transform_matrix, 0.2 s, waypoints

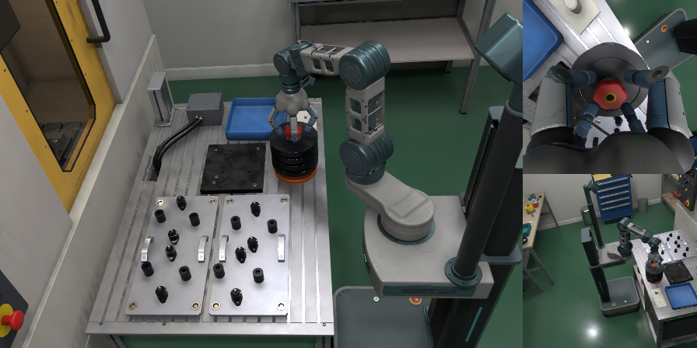R 380 -336 175, 0 0 -100, -9 100 0, 70, tips 0 -44 157, 44 0 157, 0 45 157, -44 0 157. Base. Camera 304 899 1203, 11 -70 -70, -99 -7 -9
matrix: -0.996 -0.093 -0.004 0.380 -0.093 0.996 0.000 -0.336 0.004 0.000 -1.000 0.175; gripper: 0.070; thumb: 0.000 -0.044 0.157; index: 0.044 0.000 0.157; middle: 0.000 0.045 0.157; ring: -0.044 0.000 0.157
base: 0.000 0.000 0.000

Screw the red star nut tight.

matrix: -0.995 -0.102 -0.004 0.380 -0.102 0.995 0.000 -0.336 0.004 0.000 -1.000 0.175
